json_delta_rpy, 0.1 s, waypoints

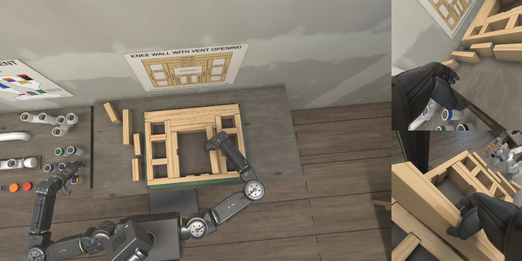R 437 -338 188, -5 -33 -94, -10 94 -32, 28, tips 11 14 104, 20 59 105, 3 51 106, -11 51 103, -23 51 92. L 384 421 249, 0 -1 -100, -88 48 0, 48, tips 13 -9 104, 18 -70 105, 3 -69 105, -10 -70 102, -23 -72 92. Base. Camera 304 -232 1460, 20 -1 -98, -10 -100 0

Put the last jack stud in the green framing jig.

{"right": {"position": {"x": -0.4, "y": 0.2, "z": -2.5}, "rotation": {"roll": -0.1, "pitch": 0.0, "yaw": 0.0}, "grip": 0.17, "thumb": {"thumb_x": 3.7, "thumb_y": 39.2, "thumb_z": -15.9}, "index": {"index_x": -2.5, "index_y": -20.8, "index_z": -6.6}, "middle": {"middle_x": 1.3, "middle_y": -13.0, "middle_z": -6.3}, "ring": {"ring_x": 0.5, "ring_y": -4.7, "ring_z": -1.6}, "little": {"little_x": -3.4, "little_y": -0.4, "little_z": 0.0}}, "left": {"position": {"x": -0.4, "y": 0.7, "z": -0.2}, "rotation": {"roll": 0.0, "pitch": 0.0, "yaw": 0.7}, "grip": 0.61, "thumb": {"thumb_x": -0.1, "thumb_y": -0.1, "thumb_z": 0.0}, "index": {"index_x": -1.0, "index_y": -1.0, "index_z": -0.1}, "middle": {"middle_x": 0.0, "middle_y": -0.5, "middle_z": 0.0}, "ring": {"ring_x": 0.0, "ring_y": -0.7, "ring_z": 0.0}}, "base": {"forward": 0.0, "left": 0.1, "turn_left": 0.0}}
